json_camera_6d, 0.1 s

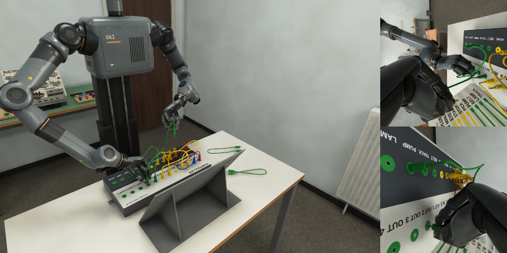R -196 229 1004, 58 79 18, 31 -42 85, 4, tips 17 35 124, 24 55 125, 6 56 125, -14 43 58. L -78 11 1050, 23 92 -31, 95 -13 30, 0, tips 18 -37 123, 24 -49 124, 6 -57 126, -14 -43 57. Base. Camera 763, 2 -89 -46
{"right": {"position": [-0.196, 0.229, 1.004], "rotation": [-0.753, 0.437, 0.492, 0.310, -0.424, 0.851], "gripper": 0.004, "thumb": [0.017, 0.035, 0.124], "index": [0.024, 0.055, 0.125], "middle": [0.006, 0.056, 0.125], "ring": [-0.014, 0.043, 0.058]}, "left": {"position": [-0.078, 0.011, 1.050], "rotation": [-0.232, 0.360, 0.903, 0.946, -0.132, 0.296], "gripper": 0.000, "thumb": [0.018, -0.037, 0.123], "index": [0.024, -0.049, 0.124], "middle": [0.006, -0.057, 0.126], "ring": [-0.014, -0.043, 0.057]}, "base": [0.000, 0.000, 0.000]}

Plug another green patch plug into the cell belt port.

{"right": {"position": [-0.196, 0.232, 1.006], "rotation": [-0.753, 0.437, 0.491, 0.310, -0.423, 0.852], "gripper": 0.000, "thumb": [0.017, 0.044, 0.121], "index": [0.024, 0.051, 0.123], "middle": [0.006, 0.051, 0.123], "ring": [-0.013, 0.042, 0.058]}, "left": {"position": [-0.078, 0.011, 1.050], "rotation": [-0.232, 0.361, 0.903, 0.946, -0.132, 0.296], "gripper": 0.000, "thumb": [0.018, -0.044, 0.122], "index": [0.024, -0.048, 0.123], "middle": [0.006, -0.052, 0.123], "ring": [-0.013, -0.043, 0.057]}, "base": [0.000, 0.000, 0.000]}
